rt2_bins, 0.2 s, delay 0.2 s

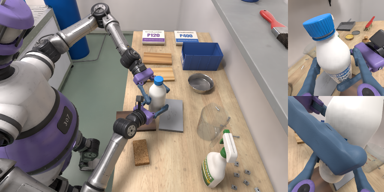R 579 72 155, 62 76 -19, 78 -63 0, 72. L 574 65 216, 60 -71 -36, -77 -64 0, 90. Camera 532 -440 779, -2 66 -75, 100 3 0

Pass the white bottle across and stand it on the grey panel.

0 128 128 128 128 128 128 114 123 134 130 128 128 128 25
